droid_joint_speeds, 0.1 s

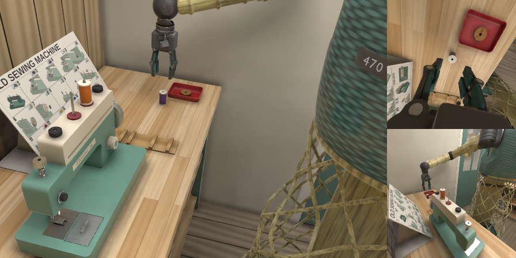R joints 109 136 55 113 69 77 -67, 178 -768 143, 0 0 -100, -77 64 0, 50. Torso joints 846. Base. Camera 634 264 694, -41 -70 -58, -89 45 9

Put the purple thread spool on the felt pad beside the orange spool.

[-0.14, -0.16, -0.27, -0.19, 0.01, -0.43, 0.04, 0.56, 0.012, 0.000, 0.000, 0.00]
